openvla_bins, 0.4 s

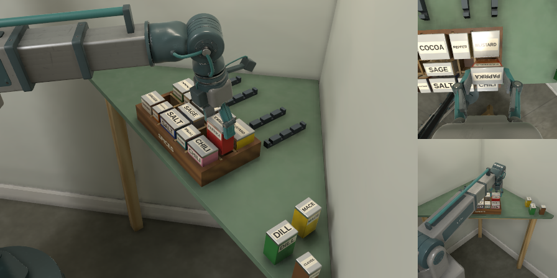R 24 -33 925, 14 67 73, 58 54 -61, 59. Camera 711, 0 -75 -66

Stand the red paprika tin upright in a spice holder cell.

128 131 132 128 128 128 132
